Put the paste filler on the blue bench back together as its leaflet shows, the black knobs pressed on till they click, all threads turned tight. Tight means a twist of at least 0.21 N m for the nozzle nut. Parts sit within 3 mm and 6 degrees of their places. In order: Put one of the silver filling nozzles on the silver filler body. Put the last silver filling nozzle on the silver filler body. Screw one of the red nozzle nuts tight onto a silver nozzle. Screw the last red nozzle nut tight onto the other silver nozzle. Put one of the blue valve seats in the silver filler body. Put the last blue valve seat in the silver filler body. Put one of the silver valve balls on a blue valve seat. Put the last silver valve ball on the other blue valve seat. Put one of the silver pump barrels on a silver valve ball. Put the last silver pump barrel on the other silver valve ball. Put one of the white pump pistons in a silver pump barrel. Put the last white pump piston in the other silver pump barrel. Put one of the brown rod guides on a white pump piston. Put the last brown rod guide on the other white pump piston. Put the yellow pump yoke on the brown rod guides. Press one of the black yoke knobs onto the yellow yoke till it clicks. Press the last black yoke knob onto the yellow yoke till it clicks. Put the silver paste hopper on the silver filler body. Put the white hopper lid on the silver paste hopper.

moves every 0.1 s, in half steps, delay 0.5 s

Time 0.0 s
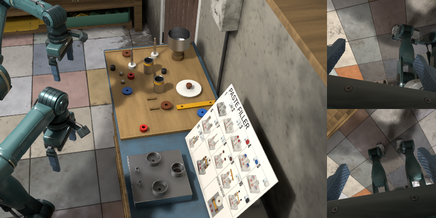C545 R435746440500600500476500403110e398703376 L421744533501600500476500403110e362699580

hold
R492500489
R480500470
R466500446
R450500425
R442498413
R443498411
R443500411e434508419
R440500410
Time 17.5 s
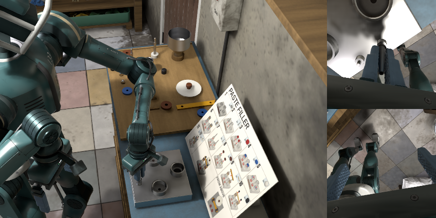C545 R443715388500600500470500405110e389689344 L489791450499600499435499424011e490740526

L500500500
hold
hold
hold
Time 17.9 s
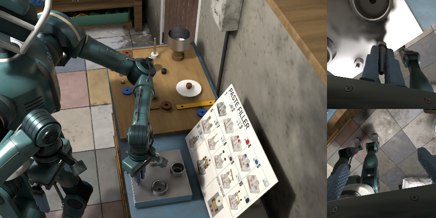C545 R443715388500600500470500405110e389689344 L489793450499600499435499424011e489740526

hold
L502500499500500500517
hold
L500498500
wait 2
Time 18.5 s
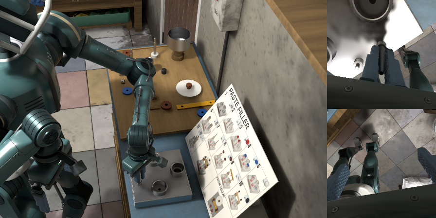C545 R443715388500600500470500405110e389689344 L489793450499600499435499424011e489740526

hold
hold
hold
L500478500
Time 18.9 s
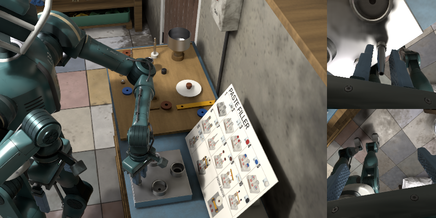C545 R443715388500600500470500405110e389689344 L489793450499600499435499424028e489740526

L500452500
L497424502
L491412511500496500500
L485428533499486498500e514468527
L484458556499478498507e513466555
L506488577498468497500e503476579
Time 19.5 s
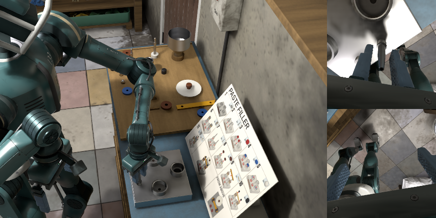C545 R443715388500600500470500405110e389689344 L489788450499600499435498424028e490738526

L535508589499460496500
L554516592499458496500
L561516587498460494500
L564514585498460494500
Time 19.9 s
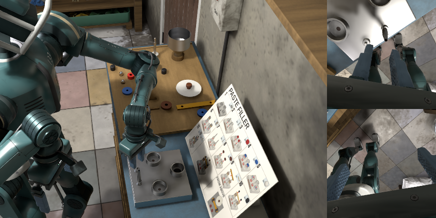C545 R443716388500600500470500405110e389689344 L487773457501600498442499419032e493731532

L564512585498460494500
L567512585501458494500
L567514585501458494500
L565514586501460494500e474482553
